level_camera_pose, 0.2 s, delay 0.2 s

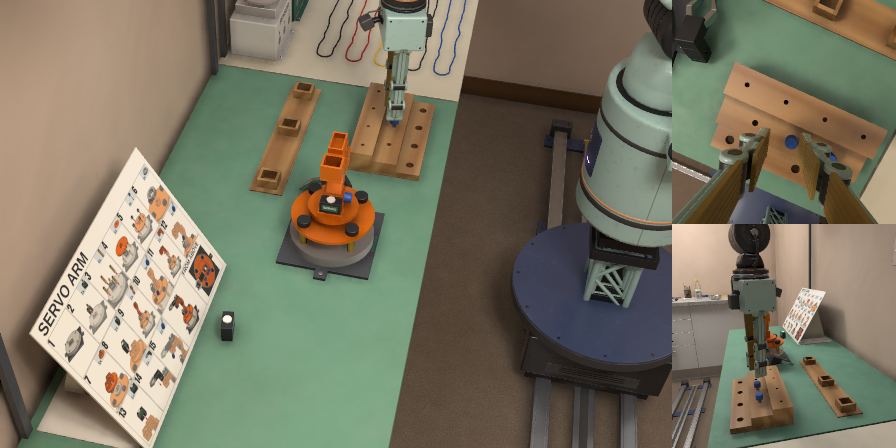R 167 1232 1605, 0 100 -4, -7 4 100, 40. Base. Camera 1339, 3 71 71, 100 -4 0
R542808651500600496493504600040 B500500500

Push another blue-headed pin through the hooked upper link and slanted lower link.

R544810654500600500503500600040
